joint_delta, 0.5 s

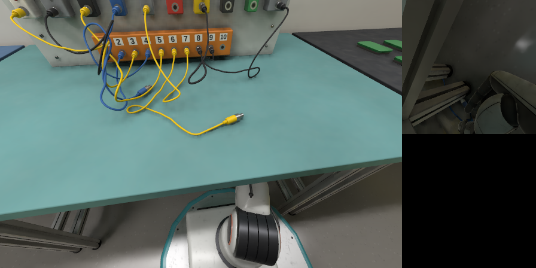R joints 18 84 72 42 -28 128, 795 -306 76, 95 -22 -22, -30 -42 -86, 8, tips 21 45 177, 22 88 178, 9 61 106, -14 57 94, -30 56 85. Torso joints 9. Base. Head -8 49. Camera 19 145 1073, 65 -9 -75, -14 -99 0

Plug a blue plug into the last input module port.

R500514468521518467499t500501499i500499499m500500500r500500500l500500500 E501500
